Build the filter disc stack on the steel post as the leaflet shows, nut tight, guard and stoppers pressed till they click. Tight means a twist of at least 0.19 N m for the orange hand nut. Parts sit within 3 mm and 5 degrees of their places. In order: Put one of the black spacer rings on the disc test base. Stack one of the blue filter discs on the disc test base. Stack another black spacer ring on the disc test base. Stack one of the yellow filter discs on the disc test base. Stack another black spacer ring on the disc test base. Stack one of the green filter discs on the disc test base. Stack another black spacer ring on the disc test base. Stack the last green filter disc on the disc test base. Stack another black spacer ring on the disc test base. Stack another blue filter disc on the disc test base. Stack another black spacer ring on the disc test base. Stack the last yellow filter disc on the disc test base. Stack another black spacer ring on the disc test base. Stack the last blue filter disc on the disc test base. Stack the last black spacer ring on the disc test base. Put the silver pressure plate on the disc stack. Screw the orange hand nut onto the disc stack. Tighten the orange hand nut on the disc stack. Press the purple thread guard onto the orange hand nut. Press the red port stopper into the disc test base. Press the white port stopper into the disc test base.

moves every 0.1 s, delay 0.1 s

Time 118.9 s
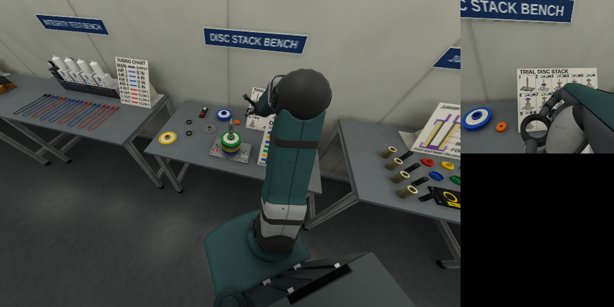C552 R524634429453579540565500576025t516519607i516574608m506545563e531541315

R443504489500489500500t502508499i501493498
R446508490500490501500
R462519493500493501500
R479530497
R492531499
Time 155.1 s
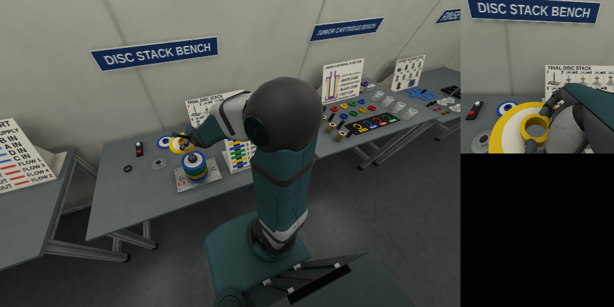C552 R445637373438578503505500600025t516519607i516574607m506545562e515534294

R506532504500501499500t500516494i503484494
R502526502t500515495i502486495
R502522501t500510497i502490497
R502524500t499508497i501492497
R501532500
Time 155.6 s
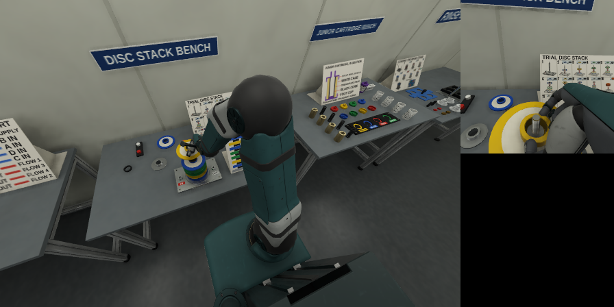C552 R447649374439579504506500600025t516519607i517574608m506545562e510537302

R500538500t500510497i502490497
R501534501t500512496i502488496
R501524501t500514496i502486495
R501512500t500516495i502485494
Rt501518494i503483493
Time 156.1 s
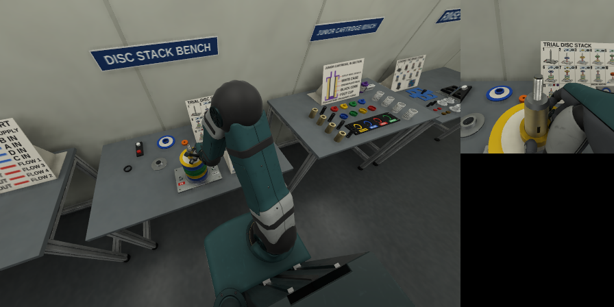C552 R447665374439579504506500600025t516519607i516574607m506545562e502546314

Rt501520493i503481492
hold
Rt501515495i503486495
R500499500t500505499i501495499
R500498500t499500500i500499500
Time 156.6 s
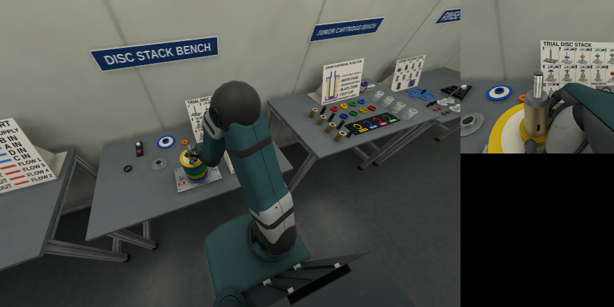C552 R447665374439579504506500600025t517519607i517574607m506545562e502546314

R500496500t498498500i499502500
R502493499t499496502i499504500
R509484499500502500500t499493507i499508506m500499503
R516472499500503501500t500494504m500499506
R518463498500503500500t500497502
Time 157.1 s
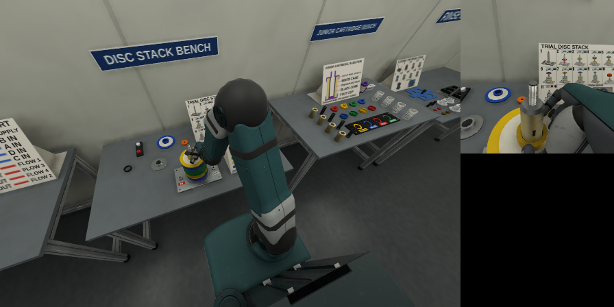C552 R451659374438579505509500600036t515512613i515582613m506544565e506541309

R514458498500502500500i500500501m500500506
R500455499500500500500m500500506
R485456500499497500500m500500505
R467469500499494500500
R454484499499492500500
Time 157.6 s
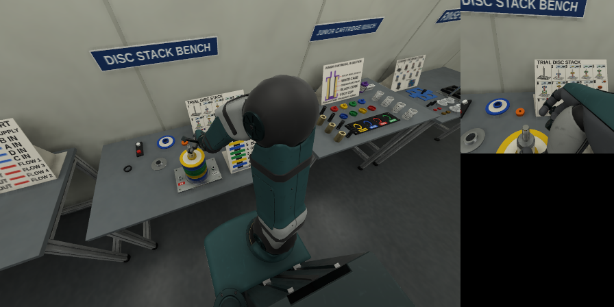C552 R447637374438579504506500600036t515512613i515582614m506544573e515534294

R448501498499491499500m500500501
R448513497499491499500
R451523495500491499500
R454530493500492500500
R459535492501493500500
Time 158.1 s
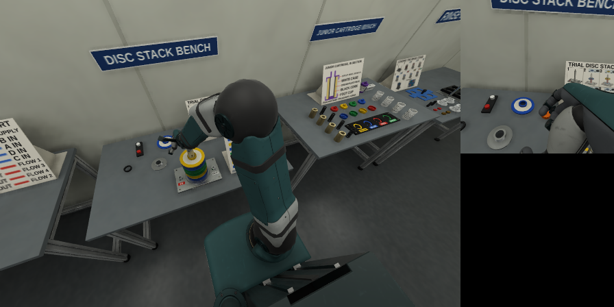C552 R422645371440580493491502600036t515511613i515582614m506544574e502541303

R462539491501493500500
R463540491501494501500
R462540491500494501500
R462539491500495501500
R462539491501495502500
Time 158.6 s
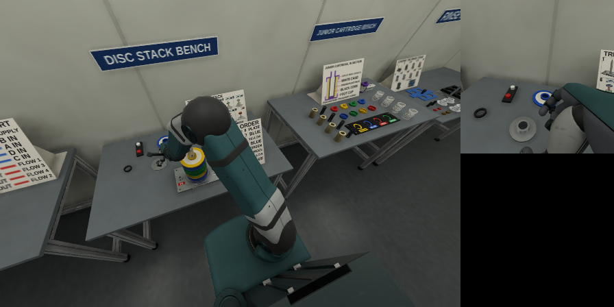C552 R402665367442580487479501598036t515511613i515582614m506544574e484555312

R462539492501495502500
R463537492500495501500
R468533493500496501500
R475526494500497502500
R486515497
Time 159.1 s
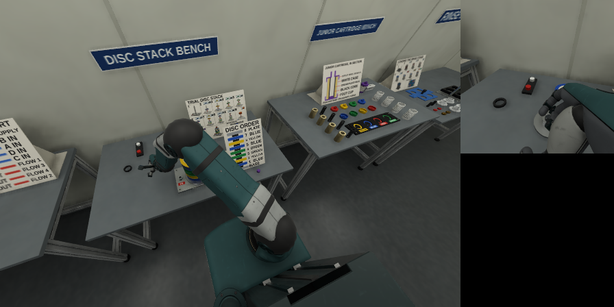C552 R385682363441579482472500596036t515511613i515582614m506544574e470571316

R495505499
hold
hold
B504500501
B516500502
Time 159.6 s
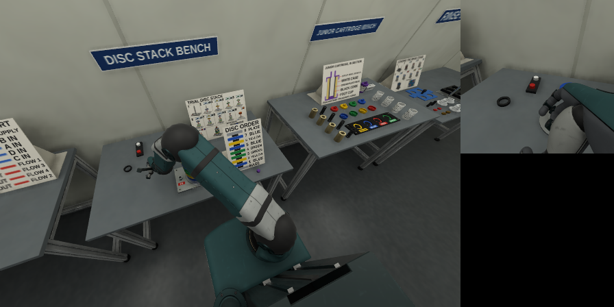C552 R383683363441579482471500596036t515511613i515582614m506544574e468573317

B532500504
B546500506
B553500507
B553500507
B545500507
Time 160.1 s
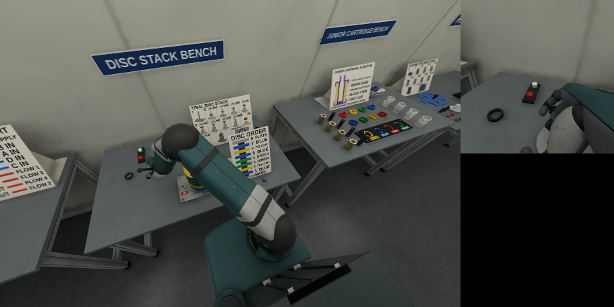C552 R383684363441579482472500596036t515511613i515582614m506544574e469573316

B532500505
B516500503
hold
hold
hold
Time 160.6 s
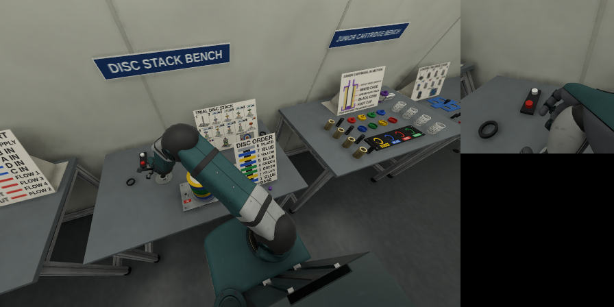C552 R383683363441579482471500596036t515511613i515582614m506544574e468573317

hold
hold
hold
R487508500500499500500
R473516501500497500500t500501500
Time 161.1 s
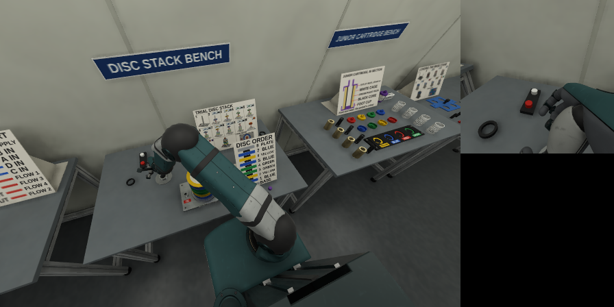C552 R381684363441578482471500596036t515511613i515582614m506544574e467575316

R462523501500497500500t500504500i500496500m500500499
R459525502500497500500t500500499i499500500m500499500
R459525501500497500500t500502500i500498500m500500499
R459525501500497500500t500499499i500501498m500500501
R464522502501497501500t500499499
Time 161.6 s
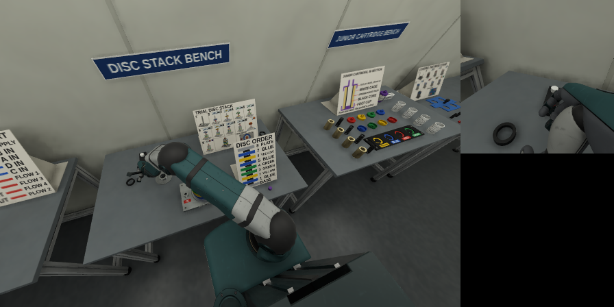C552 R360697363443579478465501594033t515513612i515580613m506544574e458596317

R473516502501498501500
R486508501
R495503501
hold
hold
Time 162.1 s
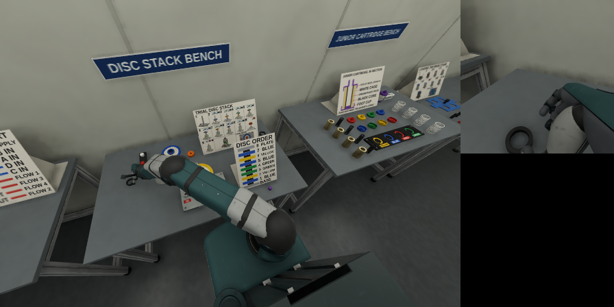C552 R353702363443579477463500593035t515512611i515581612m506544575e455606316

R491510497500499500500
R483520493500498500500
R483526493500498500500
R488522495t500502498i500499499
R494515498t500503500i500497500m500500499
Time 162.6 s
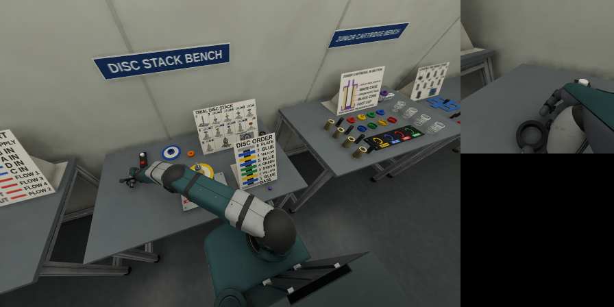C552 R347711361443579476461500592034t515513611i515581612m506544575e454620315

R498508499t501504496i501497496
R500504500500500500500t500501500i500498499
R501503500t500503500i500496499m500500497
Rt500507499i501493498m500500497
Rt500507498m500500497
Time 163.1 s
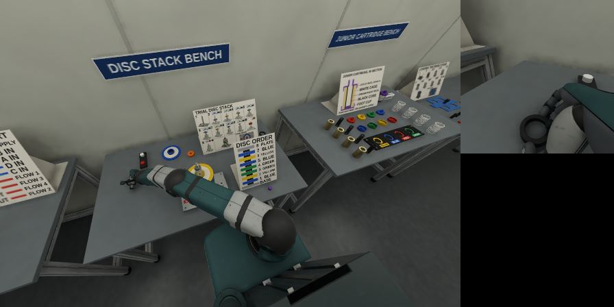C552 R346713360443579476461500592027t516517609i516575609m506544572e454623314

Rt500508496i501493496m500500497
R500500501i501494497m500500497
R501491501t500508497i501492497m500500497
R503482502m500500497
R512476506500501500500t501507499m500500497
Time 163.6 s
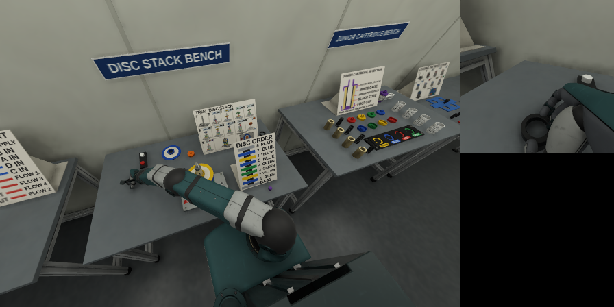C552 R347710361443579476461500592024t516519606i516575607m506544567e454619315

R523475511500503500500
R530475515500504500500m500500497
R532477515500504500500
R528481513500504500500
R521486510500503500500m500501499
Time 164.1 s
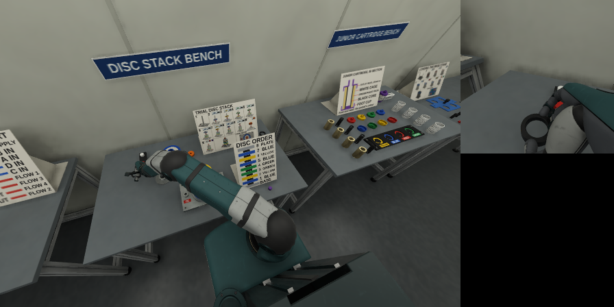C552 R359699367441578480467500594025t516519606i516575607m506544563e457602318

R512492506
hold
hold
hold
hold
B499500500
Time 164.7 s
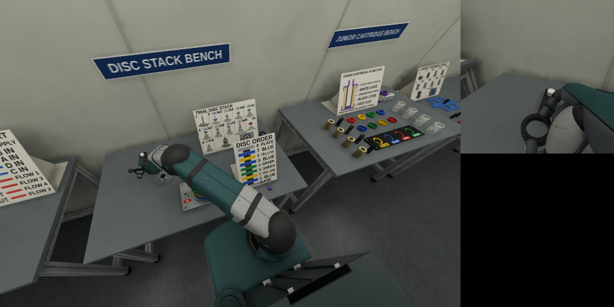C552 R363696369441578481468500595025t516519606i516575607m506545563e460595319

B492500500
B478500500
B462500500
R501497498500500500500 B450500500
B444500500
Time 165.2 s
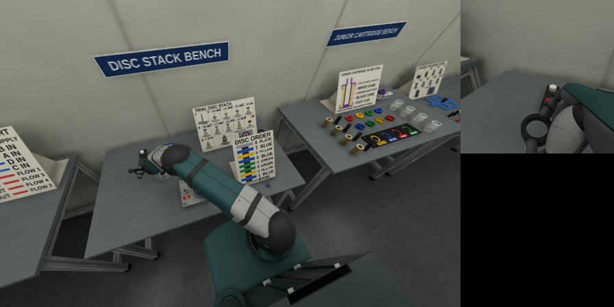C552 R363696369441579481468500595025t516519606i516575607m506545563e461595316

B444500499
B449500499
B458500500
R500501501 B473500500
B488500500
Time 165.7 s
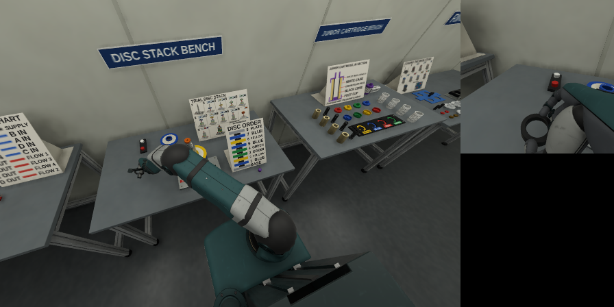C552 R363696370441579481469500595025t516519606i516575607m506545563e460595319

hold
hold
hold
hold
hold
